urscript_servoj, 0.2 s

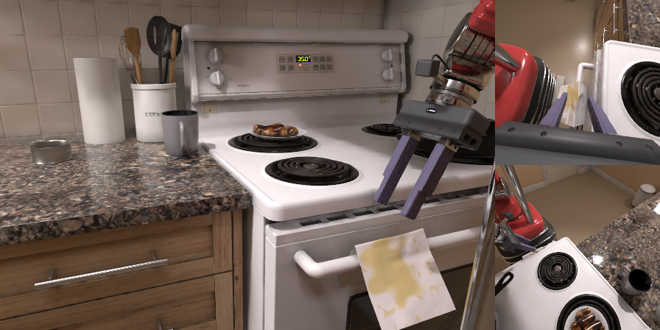R joints -71 8 126 30 59 -128, 33 391 914, -45 0 -89, 0 100 0, 51. Camera -379 -28 1138, 34 90 -29, 94 -35 0
servoj([-1.2325, 0.1431, 2.1958, 0.5237, 1.0315, -2.2329])
rq_move(154)

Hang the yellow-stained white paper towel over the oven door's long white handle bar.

servoj([-1.2276, 0.0698, 2.1614, 0.4940, 1.1311, -2.1769])
